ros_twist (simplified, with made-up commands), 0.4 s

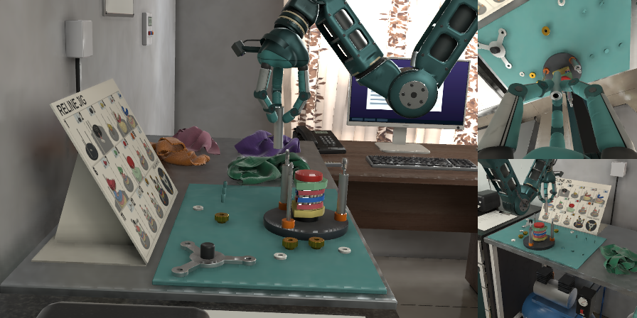R 475 10 228, 1 -1 -100, -78 -62 0, 11, tips 0 -15 152, 11 6 151, -11 6 151. Base. Camera 530 1129 400, 2 -97 -23, -100 -3 3

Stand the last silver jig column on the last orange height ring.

twist: {linear: {x: -0.056, y: 0.125, z: 0.039}, angular: {x: 0.01, y: 0.00, z: 0.20}}
gripper: {position: 0.000}
thumb: {thumb_x: 0.000, thumb_y: 0.000, thumb_z: 0.000}
index: {index_x: 0.000, index_y: 0.000, index_z: 0.000}
middle: {middle_x: -0.002, middle_y: -0.003, middle_z: 0.000}
cmd_vel: {linear: {x: 0.000, y: 0.000}, angular: {z: 0.000}}
